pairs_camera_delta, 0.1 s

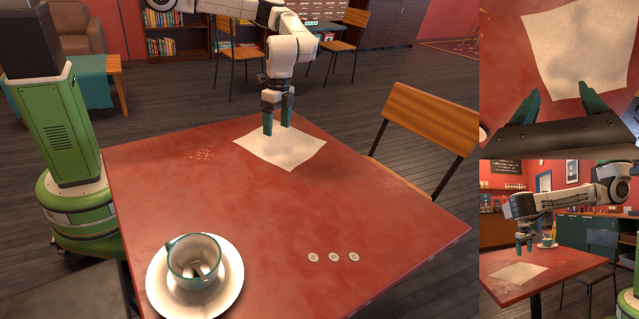R 114 -101 839, 3 85 52, 72 -38 58, 74. Camera 1249, 3 -81 -59

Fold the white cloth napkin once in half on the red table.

position x=+20 y=-3 z=+58 rotation rx=+3.8 ry=-3.5 rz=+0.8
